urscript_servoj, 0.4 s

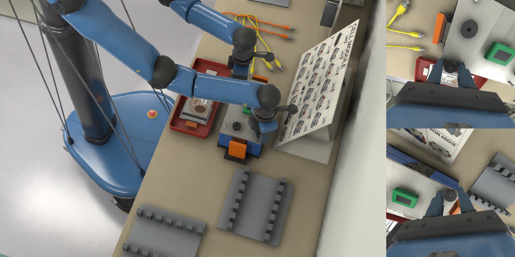R joints -4 34 59 0 -93 146, 633 -175 122, 0 0 -100, 61 -79 0, 37. L joints -26 21 81 0 -101 -146, 513 7 122, 0 0 -100, 14 -99 0, 37. Torso joints 802. Base. Camera 704 -1035 1677, -16 46 -87, 95 31 -2
servoj([-0.0723, 0.5983, 1.0221, 0.0015, -1.6191, 2.5529]) # right
rq_move(156) # right
servoj([-0.4498, 0.3595, 1.4099, 0.0000, -1.7704, -2.5558]) # left
rq_move(155) # left
set_torso([0.802])
set_base([0.000, 0.000, 0.0000])

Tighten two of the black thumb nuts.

servoj([-0.0718, 0.5980, 1.0227, 0.0016, -1.6209, 1.6726]) # right
servoj([-0.4490, 0.3607, 1.4093, 0.0011, -1.7703, -1.6705]) # left
set_base([0.000, 0.000, -0.0003])
